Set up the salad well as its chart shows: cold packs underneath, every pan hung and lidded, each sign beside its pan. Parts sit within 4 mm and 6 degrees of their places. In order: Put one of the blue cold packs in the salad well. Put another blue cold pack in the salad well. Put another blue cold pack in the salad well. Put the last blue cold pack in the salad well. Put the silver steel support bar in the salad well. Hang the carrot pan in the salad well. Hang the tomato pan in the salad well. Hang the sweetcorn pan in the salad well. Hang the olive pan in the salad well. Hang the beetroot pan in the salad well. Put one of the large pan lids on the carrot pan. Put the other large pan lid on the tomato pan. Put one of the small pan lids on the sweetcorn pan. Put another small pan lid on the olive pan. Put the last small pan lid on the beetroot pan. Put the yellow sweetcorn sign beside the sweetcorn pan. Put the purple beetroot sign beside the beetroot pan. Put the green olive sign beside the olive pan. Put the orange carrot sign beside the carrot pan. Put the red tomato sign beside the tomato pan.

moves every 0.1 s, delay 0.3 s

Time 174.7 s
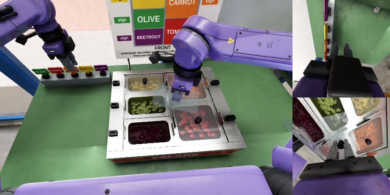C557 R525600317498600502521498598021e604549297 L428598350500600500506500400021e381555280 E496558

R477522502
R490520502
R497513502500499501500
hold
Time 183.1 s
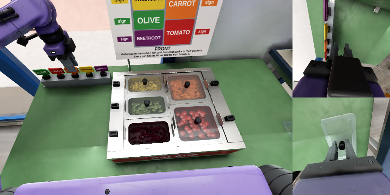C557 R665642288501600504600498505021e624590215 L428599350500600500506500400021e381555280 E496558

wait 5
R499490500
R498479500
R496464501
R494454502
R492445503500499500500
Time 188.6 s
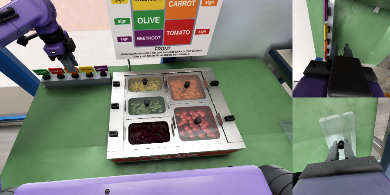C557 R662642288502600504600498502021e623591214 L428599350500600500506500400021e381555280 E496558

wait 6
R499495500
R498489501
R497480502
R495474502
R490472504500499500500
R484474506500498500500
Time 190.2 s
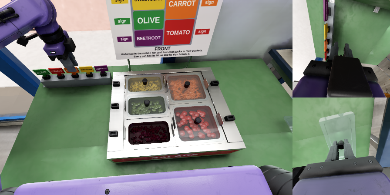C557 R658630290502600505600498503021e624587214 L428599350500600500506500400021e381555280 E496558

R471488512500495500500
R471488512500495501500
R473488511500495501500
R476490509
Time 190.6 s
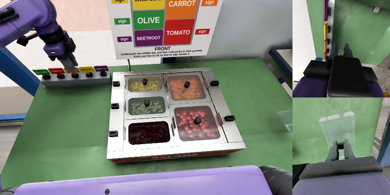C557 R649625294502600504600497509021e625585215 L428599350500600500506500400021e381555280 E496558

R481492506500497500500
R487495505
R493497502
hold
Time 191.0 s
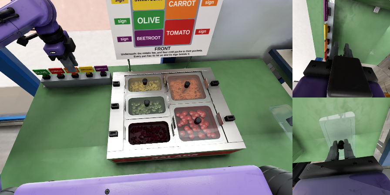C557 R640621298502600504599498514021e626584217 L428599350500600500506500400021e381555280 E496558

R499499500
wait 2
R494495503500498500500
R487489506500496500500
R478480510500494500500
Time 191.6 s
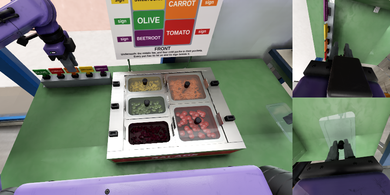C557 R637620299502600504599498515021e627584219 L428599350500600500506500400021e381555280 E496558

R472474513500492500500
R467471516500491500500
R464470517500490500500
R460471517500488501500
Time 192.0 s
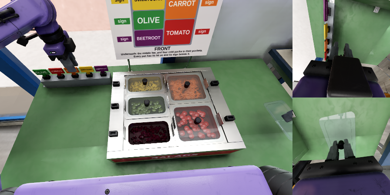C557 R632616301501600504598498520021e628582222 L428599350500600500506500400021e381555280 E496558

R457474514500487501500
R453480511500486501500
R450487508500485500500
R448493506500484500500
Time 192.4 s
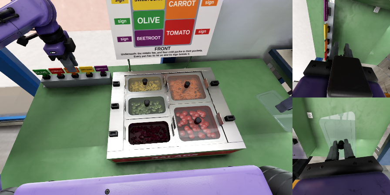C557 R622607307501600504595498531021e631578229 L428599350500600500506500400021e381555280 E496558

R447496504500483500500
R447499503500483501500
R447501503500483501500
R447502503500483501500
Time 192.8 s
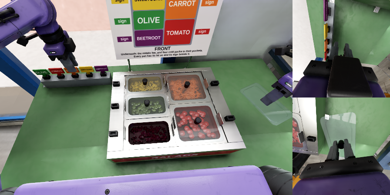C557 R605602311501600504588498547021e632575239 L428599350500600500506500400021e381555280 E496558

R447500503500483501500
R446499501500483501500
R446498499500483501500
R446499495500483501500
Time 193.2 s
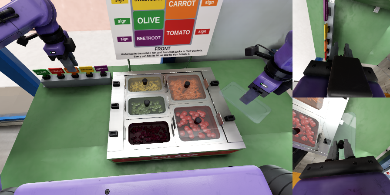C557 R587602313500600504577498564021e632571249 L428599350500600500506500400021e381555280 E496558

R447500493501483501500
R448500490501483501500
R448500488500482501500
R448500485500483501500
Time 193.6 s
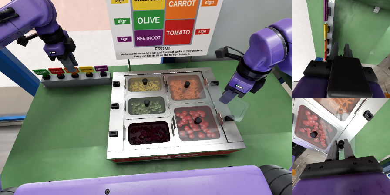C557 R566601313499600503560498580021e628562266 L428599350500600500506500400021e381555280 E496558

R448501483500483501500
R449501481500483501500
R450500480500483501500e467489539
R450500478499484501500
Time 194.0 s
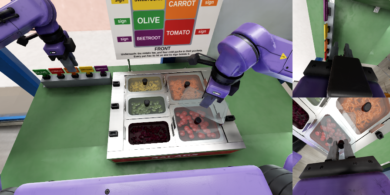C557 R550601310498600504544497590021e623557276 L428599350500600500506500400021e381555280 E496558

R449501477499484501500
R450500477499484501500
R451500477500483501500
R452500477500483502500
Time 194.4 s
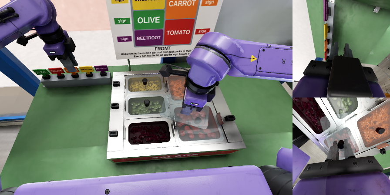C557 R530601303498600503523498597021e608550294 L428599350500600500506500400021e381555280 E496558

R454502478500484502500
R462511482500487501500
R473519487500491501500
R485522493
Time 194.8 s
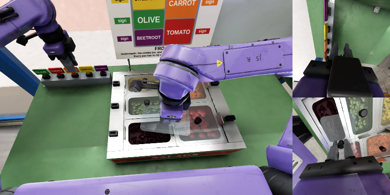C557 R514601296498600502505498600021e596547302 L428599350500600500506500400021e381555280 E496558

R493518498
R498511500
hold
hold
